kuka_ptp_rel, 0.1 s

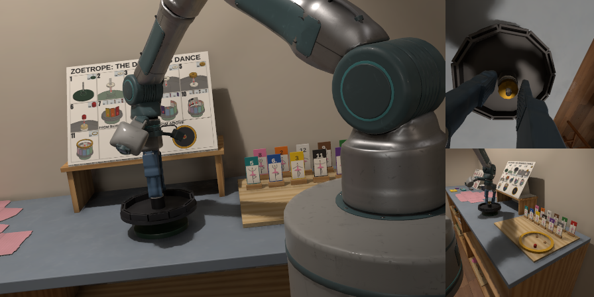R joints -43 53 81 7 53 -52, 467 441 843, -15 0 -99, -99 -1 15, 38. Torso joints 179. Base. Camera -696 223 1213, 97 4 -23, 1 -99 -11

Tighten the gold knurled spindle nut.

PTP_REL {A1 -0.32, A2 0.09, A3 -0.17, A4 -1.99, A5 0.41, A6 -10.23}
